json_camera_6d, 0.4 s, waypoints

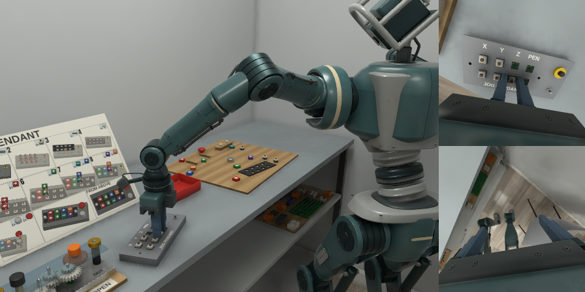R 661 -136 1455, 0 95 33, 98 -6 17, 110. L -153 216 949, -1 94 33, 24 -32 92, 20. Base. Camera 549, 0 -95 -33
{"right": {"position": [0.661, -0.136, 1.455], "rotation": [-0.181, -0.320, 0.930, 0.984, -0.058, 0.171], "gripper": 0.110}, "left": {"position": [-0.153, 0.216, 0.949], "rotation": [-0.970, -0.087, 0.226, 0.242, -0.318, 0.917], "gripper": 0.020}, "base": [0.000, 0.000, 0.000]}

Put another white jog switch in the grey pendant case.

{"right": {"position": [0.661, -0.136, 1.455], "rotation": [-0.181, -0.320, 0.930, 0.984, -0.058, 0.171], "gripper": 0.110}, "left": {"position": [-0.153, 0.204, 0.946], "rotation": [-0.970, -0.087, 0.225, 0.242, -0.318, 0.917], "gripper": 0.020}, "base": [0.000, 0.000, 0.000]}
